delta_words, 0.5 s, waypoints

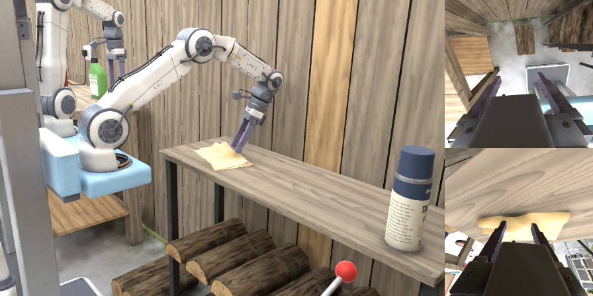R 51 390 1249, -43 90 -8, 18 0 -98, 55. L -409 238 1560, 0 100 0, 64 0 -77, 80. Camera 421, 0 30 95, 100 -1 0

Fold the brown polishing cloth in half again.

R right 1 up 36 tipaway 0 L right 0
